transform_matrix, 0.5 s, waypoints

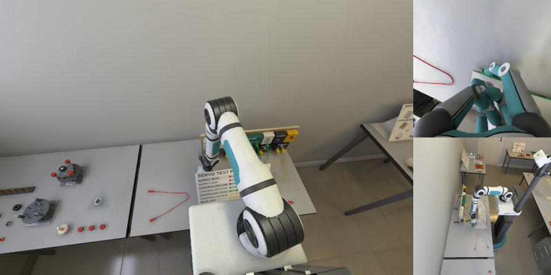R 435 153 835, -10 29 -95, -67 -73 -15, 27, tips 0 33 85, 20 -7 146, -6 -10 125, -12 16 147, 18 6 101. Base. Camera 16 177 1875, 59 -9 -80, -14 -99 0
matrix: 0.734 -0.672 -0.098 0.435 -0.626 -0.725 0.286 0.153 -0.263 -0.149 -0.953 0.835; gripper: 0.027; thumb: 0.000 0.033 0.085; index: 0.020 -0.007 0.146; middle: -0.006 -0.010 0.125; ring: -0.012 0.016 0.147; little: 0.018 0.006 0.101
base: 0.000 0.000 0.000

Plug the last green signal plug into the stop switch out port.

matrix: 0.735 -0.672 -0.096 0.436 -0.626 -0.725 0.286 0.153 -0.262 -0.151 -0.953 0.819; gripper: 0.032; thumb: 0.000 0.028 0.100; middle: -0.015 -0.020 0.106; ring: -0.012 0.017 0.147; little: 0.021 0.007 0.091
